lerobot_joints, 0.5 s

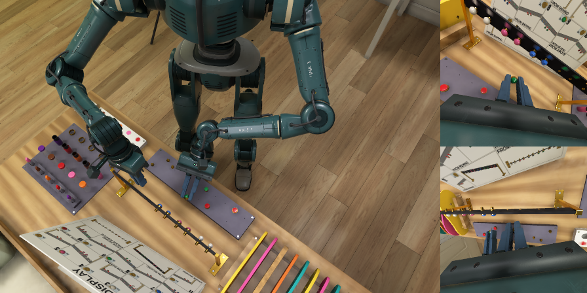R joints 47 36 -53 102 58 -86 -108, 486 -135 169, 19 23 -95, -34 -90 -28, 6. L joints 53 23 -95 102 1 -66 -84, 482 -5 100, 73 -22 -64, -14 -98 17, 14. Torso joints 479. Base. Camera 808 174 1037, -47 -10 -88, -16 99 -3
{"right_j1.pos": 46.7, "right_j2.pos": 36.4, "right_j3.pos": -52.9, "right_j4.pos": 102.1, "right_j5.pos": 58.0, "right_j6.pos": -85.9, "right_j7.pos": -107.6, "right_grip.pos": 5, "left_j1.pos": 52.8, "left_j2.pos": 22.7, "left_j3.pos": -94.6, "left_j4.pos": 101.6, "left_j5.pos": 1.5, "left_j6.pos": -66.0, "left_j7.pos": -84.2, "left_grip.pos": 12, "t1.pos": 479.2, "forward.pos": 0.0, "left.pos": 0.0, "turn_left.pos": 0.0}

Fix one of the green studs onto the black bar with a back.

{"right_j1.pos": 56.9, "right_j2.pos": 22.6, "right_j3.pos": -47.9, "right_j4.pos": 57.1, "right_j5.pos": 81.7, "right_j6.pos": -93.1, "right_j7.pos": -134.5, "right_grip.pos": 6, "left_j1.pos": 47.8, "left_j2.pos": 14.5, "left_j3.pos": -102.0, "left_j4.pos": 91.6, "left_j5.pos": -35.4, "left_j6.pos": -62.7, "left_j7.pos": -72.0, "left_grip.pos": 0, "t1.pos": 478.8, "forward.pos": -0.1, "left.pos": -0.1, "turn_left.pos": 0.0}
